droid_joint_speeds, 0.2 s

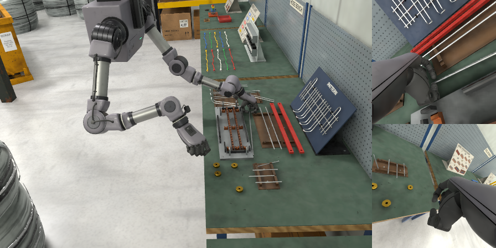R joints -11 33 119 7 -77 46, 421 -439 192, 0 0 -100, 87 -50 0, 7, tips 16 31 108, 22 62 110, 5 44 74, -11 40 66, -27 38 60. L joints 29 -5 41 -21 -35 26, 625 235 -2, 0 0 -100, -98 -19 0, 2, tips 15 -34 108, 22 -59 110, 5 -44 74, -11 -40 66, -27 -37 59. Torso joints 637. Base. Camera 602 -1425 955, -18 83 -52, 98 17 -7

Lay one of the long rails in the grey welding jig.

[0.01, 0.00, 0.00, 0.00, 0.00, 0.00, 0.93, 0.000, 0.000, 0.000, 0.000, 0.000, 0.000, 0.000, 0.000, 0.000, 0.000, 0.000, 0.000, 0.000, 0.000, 0.000, 0.01, 0.00, -0.01, 0.00, 0.00, 0.00, 1.00, -0.002, -0.029, -0.002, -0.005, 0.025, 0.000, 0.000, 0.000, 0.000, 0.000, 0.000, 0.000, 0.000, 0.000, 0.000, 0.000, 0.000, 0.000, 0.00]
